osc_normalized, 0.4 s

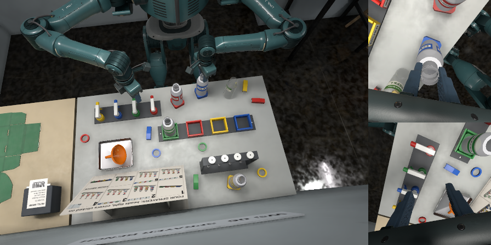R 400 -213 246, 0 0 -100, 82 57 0, 56. L 305 92 163, 0 0 -100, -94 -34 0, 27. Base. Camera 826 -50 1021, -34 3 -94, 13 99 -1

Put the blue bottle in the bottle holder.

[0.000, 0.000, 0.000, 0.000, 0.000, 0.000, -0.01, 0.006, 0.000, 0.031, 0.000, 0.000, 0.000, 0.62, 0.000, 0.000, 0.000]
